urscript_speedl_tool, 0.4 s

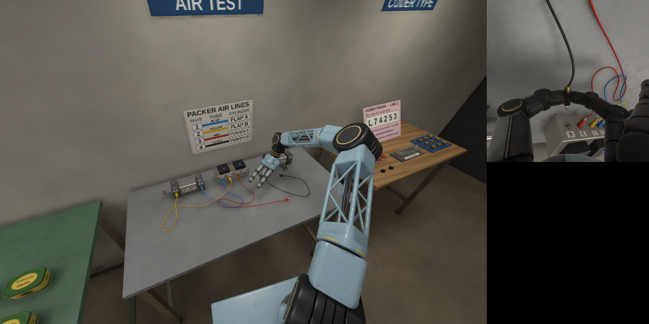R 128 850 823, -32 93 -20, -56 -36 -75, 6, tips 0 -17 157, 30 126 156, 0 13 160, -30 125 156. Base. Camera 915, 0 65 76, 100 0 0

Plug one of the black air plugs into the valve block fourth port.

speedl(in_tool([-0.085, 0.068, 0.049, -0.22, -0.24, 0.63]), a=5)
rq_move(255)
set_thumb([0.000, 0.000, 0.000])
set_index([0.000, 0.000, 0.000])
set_middle([0.000, 0.000, 0.000])
set_ring([0.000, 0.000, 0.000])
set_base([0.000, 0.000, 0.000])
